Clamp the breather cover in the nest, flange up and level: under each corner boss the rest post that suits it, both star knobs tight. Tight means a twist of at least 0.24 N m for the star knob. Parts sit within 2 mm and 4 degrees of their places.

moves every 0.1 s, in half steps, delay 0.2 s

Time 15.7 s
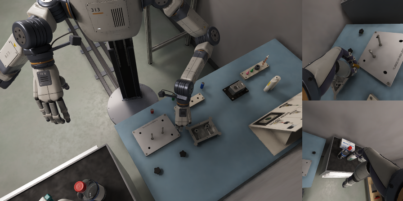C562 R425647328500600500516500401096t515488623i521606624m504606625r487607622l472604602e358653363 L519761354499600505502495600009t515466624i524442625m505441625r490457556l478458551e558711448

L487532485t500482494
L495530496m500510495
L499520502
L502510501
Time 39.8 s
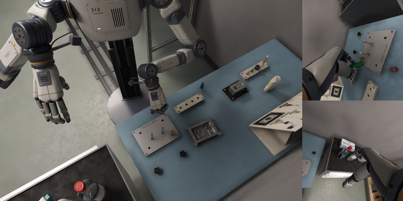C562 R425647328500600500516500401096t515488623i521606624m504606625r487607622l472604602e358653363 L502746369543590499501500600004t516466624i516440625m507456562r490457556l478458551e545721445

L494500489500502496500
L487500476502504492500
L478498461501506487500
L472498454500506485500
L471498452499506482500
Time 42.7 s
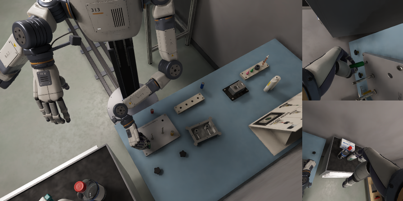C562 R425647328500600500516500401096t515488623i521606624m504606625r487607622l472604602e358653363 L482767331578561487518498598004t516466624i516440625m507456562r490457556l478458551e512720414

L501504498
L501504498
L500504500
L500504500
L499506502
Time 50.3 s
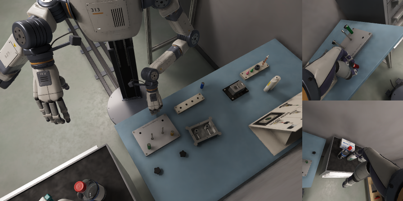C562 R425647328500600500516500401096t515488623i521606624m504606625r487607622l472604602e358653363 L488776383501600500481501598009t515470623i516436624m506457573r490460565l479461559e539726470

Lt500494499i500506499m500500498r500500499l500500499
Lt500499500i500501500m500499500r500500501l500500501
Lt500495499i500504499m500500499r500500499l500500499
Lt500491498i501508498m500500497r500500497l500500498
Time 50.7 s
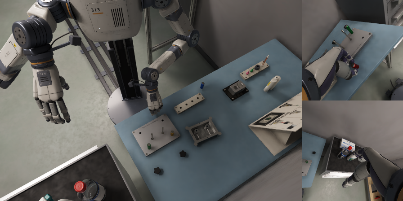C562 R425647328500600500516500401096t515488623i521606624m504606625r487607622l472604602e358653363 L488776383501600500481501598008t515469623i516437624m506457573r490460565l479461559e539726470

Lt501488497i502512497r500500497l501500497
Lm500500497r500500497l501499497
Lt501489497i501510497m500500497r500500497
Li501510497m500500497l500500498
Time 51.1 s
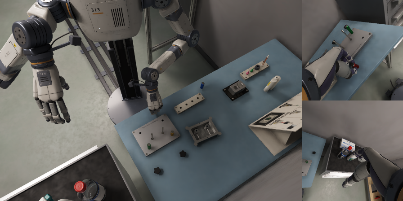C562 R425647328500600500516500401096t515488623i521606624m504606625r487607622l472604602e358653363 L488776383501600499481501598005t515467623i516439624m507457570r490460563l479461557e539726470

Lm500500497r500500497l500500498
Lt502488497i502511497m500500497l500500498
Lm500500497r500499497l500499498
hold
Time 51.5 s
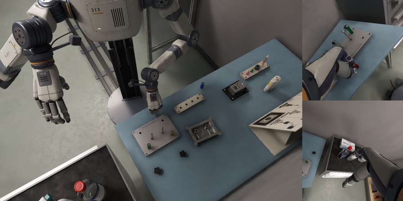C562 R425647328500600500516500401096t515488623i521606624m504606625r487607622l472604602e358653363 L488776383501600499481501598004t515467623i516439624m507456567r490460560l479460554e539726470

L500502500m500499498r500499498l500499498
hold
hold
L500490500m500499499r499499499l500499499
L500478500
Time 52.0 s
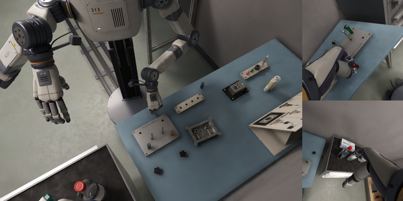C562 R425647329500600500516500401096t515488623i521606624m504606625r487607622l472604602e358653363 L488776383501600499481501598005t515466624i516439625m507455563r490459557l478459551e539726470

L500464500
L499454497500498500500
L494454489500494500500e495504478
L488462477500492500500
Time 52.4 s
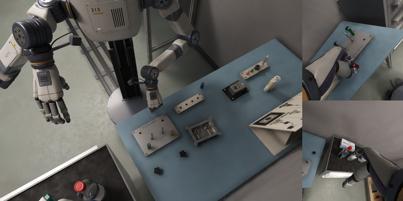C562 R425647328500600500516500401096t515488623i521606624m504606625r487607622l472604602e358653363 L488769383501600499480501598005t515466624i516438625m507455563r490458556l478458551e539725469

L482478468500488500500
L479492460500484500500
L478498457501482498500
L479498455499482497500
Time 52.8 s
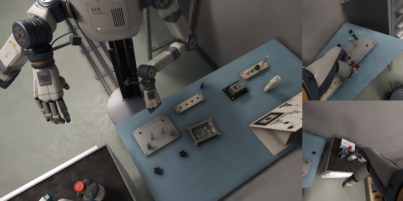C562 R425647328500600500516500401096t515488623i521606624m504606625r487607622l472604602e358653363 L484764376500600499472501596005t515466624i516438625m507455563r490458556l478458551e533729462

L477498454498482499500
L477500454498482499500
L477500454498482499500
L476500456500482500500
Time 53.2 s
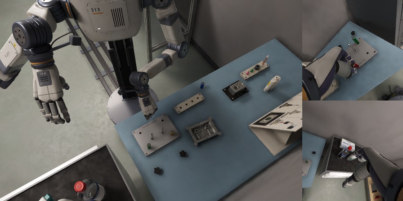C562 R425647328500600500516500401096t515488623i521606624m504606625r487607622l472604602e358653363 L480764367501600499459502591005t515466624i516438625m507455563r490458556l478458551e521733454

L476498456500482500500
L476500456498482499500
L480506458498482499500
L483514461498484499500e466496463
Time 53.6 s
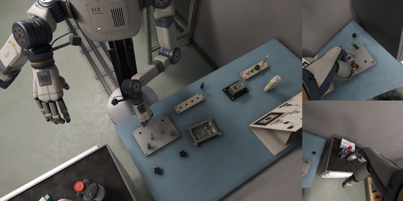C562 R425647328500600500516500401096t515488623i521606624m504606625r487607622l472604602e358653363 L475764357502600499448502585005t515466624i516438625m507455563r490458556l478458551e510733445

L487524474500490500500
L496530489500496500500
L501526498
L500518500t503489496r500499499
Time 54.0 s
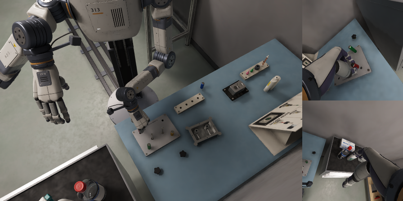C562 R425647328500600500516500401096t515488623i521606624m504606625r487607622l472604602e358653363 L472768352502600499441502581005t515466624i516438625m507455563r490458556l478458551e505733440

hold
hold
hold
L499502502497500497500
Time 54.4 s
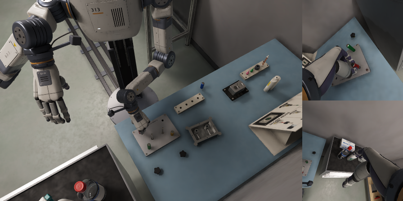C562 R425647328500600500516500401096t515488623i521606624m504606625r487607622l472604602e358653363 L472771352502600499441502581005t517466623i516438625m507455563r490457556l478458551e505733440

L498504504495500496500
L498504504
L499504502
L499506502
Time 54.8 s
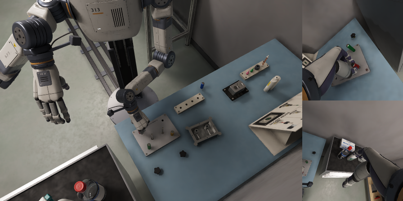C562 R425647328500600500516500401096t515488623i521606624m504606625r487607622l472604602e358653363 L472771352504600497441505581005t517466623i516438625m507455563r490457556l478458551e505733441

L500506500
L500506500
L500506500
L500508500
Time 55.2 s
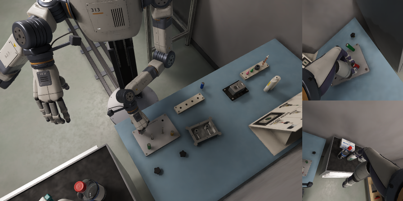C562 R425647328500600500516500401096t515488623i521606624m504606625r487607622l472604602e358653363 L472772352504600497441505581005t517466623i516438625m507455563r490457556l478458551e505733441

L500508500
L500510500
L500510500
hold
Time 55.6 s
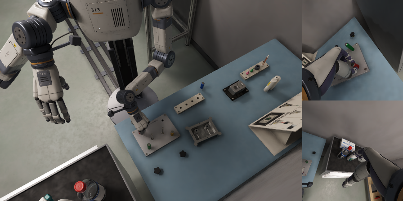C562 R425647328500600500516500401096t515488623i521606624m504606625r487607622l472604602e358653363 L472774352504600497441505581005t517466623i516438625m507455563r490457556l478458551e505733442

hold
Lt500492498i500509497
Lt500497499i500503499
Lt500501500i500499500
Lt501502500i501498500
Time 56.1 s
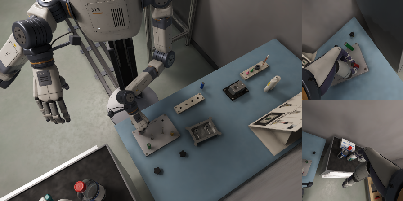C562 R425647328500600500516500401096t515488623i521606624m504606625r487607622l472604602e358653363 L472775352504600496441505581005t517466623i515438625m507455563r490457556l478458551e505733442

Lt500501500
Lt500501500
Lt500505500i500496500m500500501r500500501l500500501
Lt499507500i499495500m500501505r500501504l500502504
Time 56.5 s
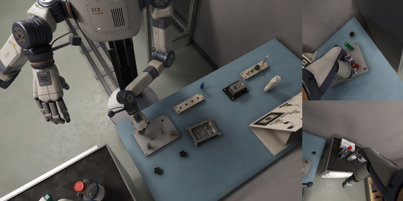C562 R425647328500600500516500401096t515488623i521606624m504606625r487607622l472604602e358653363 L472775352504600497441505581008t517468624i516436625m507455563r490457556l478458551e505733442

Lt499506501m500502507r500503505l500501503
Lt499504501i499497501m500502507r500502506l500501504
Lm500500506r500500504
Lt499501500m499500505r500500504l501502504
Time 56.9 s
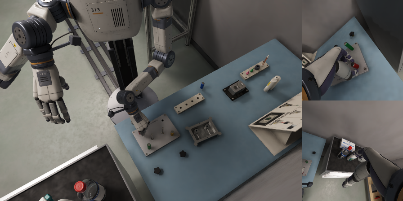C562 R425647328500600500516500401096t515488623i521606624m504606625r487607622l472604602e358653363 L472775352504600497441505581017t516475624i515431625m507457569r490460561l478459554e505733442

Lm500500502r500500502
Lm500500502r500500502l501501503
Lr500500502
L500498500
L500482500
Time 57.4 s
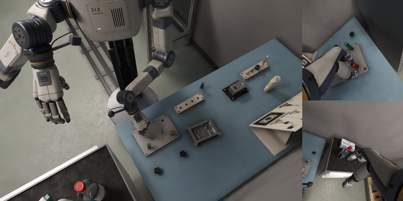C562 R425647328500600500516500401096t515488623i521606624m504606625r487607622l472604602e358653363 L472775352504600497441505581018t515476624i515430626m507457574r490459565l479461559e505733442

L500464500
L500444500
L503432503e506496487
L519436515500504500500
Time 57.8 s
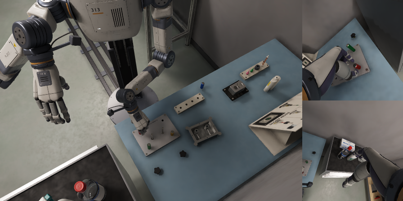C562 R425647328500600500516500401096t515488623i521606624m504606625r487607622l472604602e358653363 L472768352504600496441505581018t515476624i515430626m507457574r490460566l479461559e505733441

L537452530500506500500
L552472541500508500500
L561488545502510501500
L563496549502510501500
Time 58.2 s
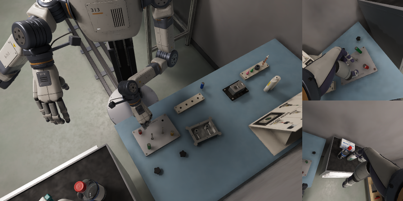C562 R425647328500600500516500401096t515488623i521606624m504606625r487607622l472604602e358653363 L479757357503600496444505583018t515476624i515430626m507457574r490460566l479461559e512733444

L562498548502510501500e570490554
L561500550500510500500
L563500549500510500500
L561500550502510501500
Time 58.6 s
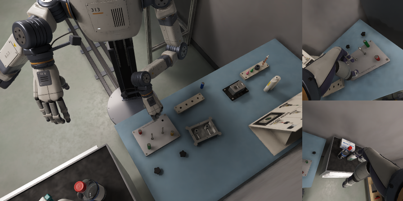C562 R425647328500600500516500401096t515488623i521606624m504606625r487607622l472604602e358653363 L492757368503600496451505587018t515476624i515430626m507457574r490460566l479461559e526731456

L562498548502510501500
L562500548502510501500e575458558
L563500551502510501500
L563498551500510500500
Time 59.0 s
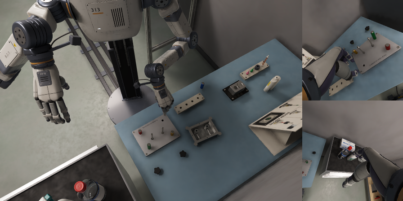C562 R425647329500600500516500401096t515488623i521606624m504606625r487607622l472604602e358653363 L505756378502600497457504590018t515476624i515430626m507457574r490460566l479461559e541724469

L563498549500510500500
L563498549503510499500
L562498548502510501500
L562498548502510501500e570398543
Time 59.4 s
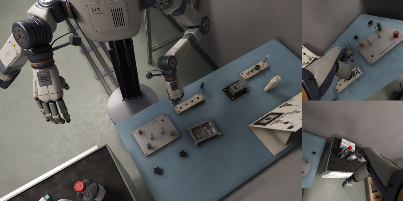C562 R425647329500600500516500401096t515488623i521606624m504606625r487607622l472604602e358653363 L518756389502600498464503593018t515476624i515430626m507457574r490460566l479461559e556710482

L563498549500510500500
L563496549500510500500
L562498548502510501500
L559498544502510501500e537392521
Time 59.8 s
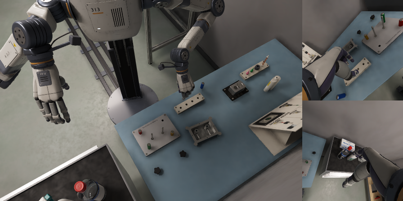C562 R425647328500600500516500401096t515488623i521606624m504606625r487607622l472604602e358653363 L531756399501600498471502596018t515476624i515430626m507457574r490460566l479461559e570687491

L555498543502510501500e509424539
L555500547502510501500e480456568
L561500550501510498500e445496600
L564498551501510498500e413530614
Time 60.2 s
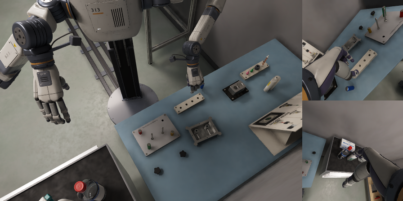C562 R425648328500600500516500401096t515488623i521606624m504606625r487607622l472604602e358653363 L543755408500600499479501598018t515476624i515430626m507457574r490460566l479461559e573670499

L566498552501510498500e403542603
L561504550500510500500e418534573
L557516544500510500500e442524546
L540532529e460530521
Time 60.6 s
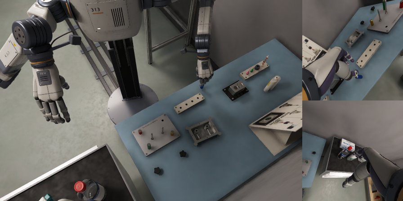C562 R425647329500600500516500401096t515488623i521606624m504606625r487607622l472604602e358653363 L557755419500600499486501599018t515476624i515430626m507457574r490460566l479461559e555676520

L518546513501504498500e469542506
L505546504e477542498
L499532502e482534496
L497518501
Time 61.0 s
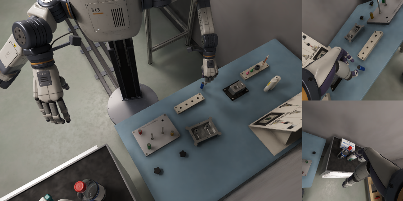C562 R426647328500600500516500401096t515488623i521606624m504606625r487607622l472604602e358653363 L562763423501600499489501599018t515476624i515430626m507457574r490460566l479461559e548684522

hold
hold
hold
L500508500e492510498
L498516499e486520498
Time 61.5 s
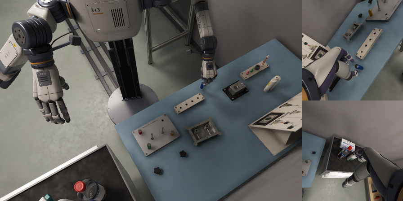C562 R425647328500600500516500401096t515488623i521606624m504606625r487607622l472604602e358653363 L562765423501600500489501599018t515476624i515430626m507457574r490460566l479461559e547686522

L498522499
L500522500t500499500i500503499
L498520499t500495499i500507498m500500499r500500499
L498518499t500499500i500502500m499500500r500501500
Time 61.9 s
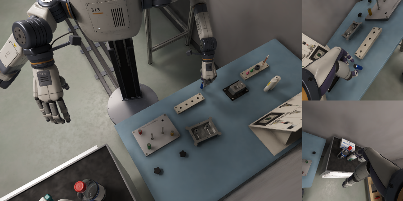C562 R425647328500600500516500401096t515488623i521606624m504606625r487607622l472604602e358653363 L562769423501600500489500599018t515476624i515430626m507457574r490460566l479461559e545689521

L500514500t500496499i500504499m500500499r500500499
L500508500t500492498i501508498m500500497r500500497l500500498
Lt500501500i500499500m500500501r500500501l500500501
Lt500503501r500500501l500500501
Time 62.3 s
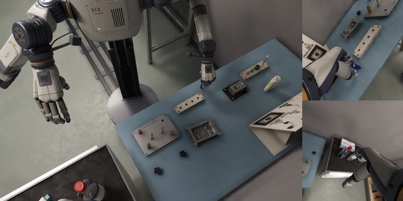C562 R425647328500600500516500401096t515488623i521606624m504606625r487607622l472604602e358653363 L562772423501600500489501599012t515473624i515435625m506457573r490460565l479461559e545691521

L500500500t500503501i500497501
Lt500495499i500505499m500500499r500500499l500500499
Lt500500501i500499500m500499500r500500501l501500500
Lt500495499i500503499m500500499r500500499l500500499
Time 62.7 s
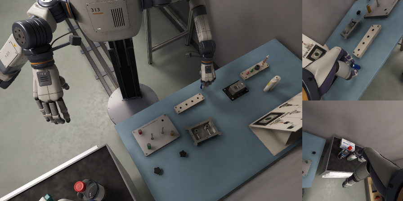C562 R425647328500600500516500401096t515488623i521606624m504606625r487607622l472604602e358653363 L561772423501600500489501599013t515473624i516434625m506457574r490460566l478461560e545691521

Lt500500501i500500501m500500501r500500501l500500501
Lt500497499i500502500m500501500r500499500l500499500
Lt501493498i501506498m500500498r500499498l500499498
Lt500499500i500501500m500499500r501500500l501500500
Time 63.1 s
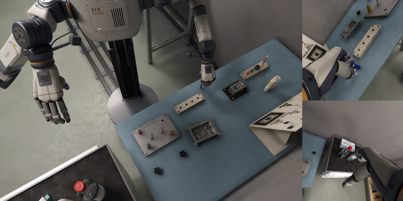C562 R425647328500600500516500401096t515488623i521606624m504606625r487607622l472604602e358653363 L561772423501600500489501599008t515469624i516436625m506457574r490460566l478461559e545691521

Lt500495499i500505499m500500499r500500499l500500499
Lt501490498i501509498m500500497r500500497l500500498
Lt501488496i501511496l500500497
Lt501488497i502511497m500500497l501499498
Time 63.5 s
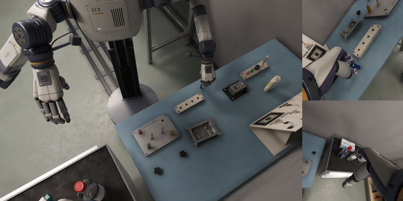C562 R425647328500600500516500401096t515488623i521606624m504606625r487607622l472604602e358653363 L561772423501600500489501599006t515468624i516438625m506457573r490460565l479461558e545691521

Lm500500497r500500497l501499498
Li502511497m500500497l501499498
Li501512496m500500497r500500497l500500498
Lm500500497r500499497l500500498
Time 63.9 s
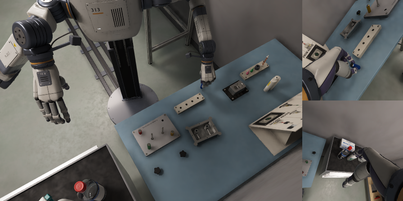C562 R425647328500600500516500401096t515488623i521606624m504606625r487607622l472604602e358653363 L561772423501600499489501599004t515466624i516439625m507456569r490459561l479460555e545691521

hold
Lt501488496m500500497r500499498l500499498
hold
L500498500
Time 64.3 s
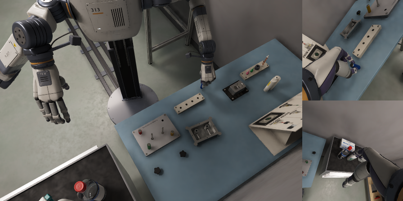C562 R425647328500600500516500401096t515488623i521606624m504606625r487607622l472604602e358653363 L561772423501600500489501599004t515466624i516439625m507456564r490458557l479459552e545691521

L500486500m500499499r499499499l500499499
L498468499e497492507
L495452496e482502511
L491444491e464522512
L476454480e456542500
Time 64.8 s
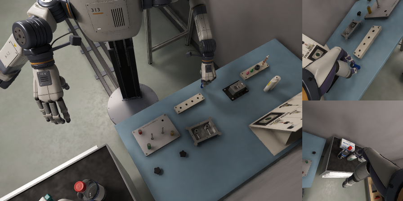C562 R425647328500600500516500401096t515488623i521606624m504606625r487607622l472604602e358653363 L561768423501600500489501599004t515466624i515439625m507455563r490458556l478458551e543690522

L460472467
L454488457
L450498455
L450502455
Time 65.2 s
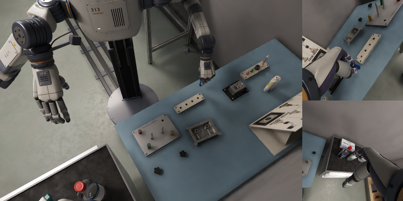C562 R425647329500600500516500401096t515488623i521606624m504606625r487607622l472604602e358653363 L555760418501600499489501599004t515466624i515439625m507455563r490458556l478458551e537699520

L450500455
L451498453
L451498453
L450500455498500499500e490538460
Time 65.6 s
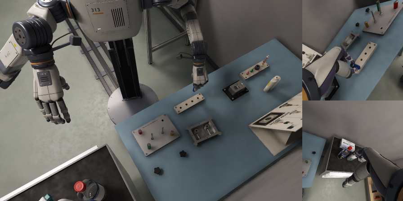C562 R425647328500600500516500401096t515488623i521606624m504606625r487607622l472604602e358653363 L545760408501600500489500599004t515466624i515439625m507455563r490458556l478458551e533709513

L450500455
L448500454
L448498454
L450500455
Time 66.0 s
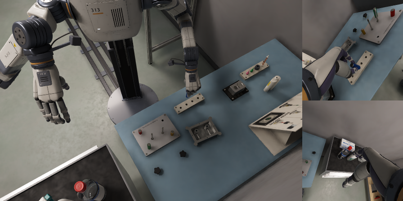C562 R425647328500600500516500401096t515488623i521606624m504606625r487607622l472604602e358653363 L535760399502600499489501599004t515466624i515439625m507455563r490458556l478458551e530717504

L450500455
L450500455
L452500456
L452500456498500499500
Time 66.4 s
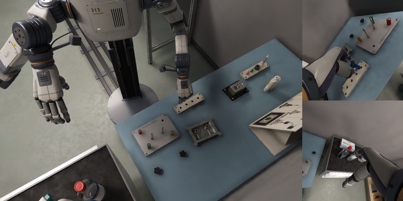C562 R425647328500600500516500401096t515488623i521606624m504606625r487607622l472604602e358653363 L524760389502600499489501599004t515466624i515439625m507455563r490458556l478458551e524725494

L450500455
L450498455
L450500455
L450504455
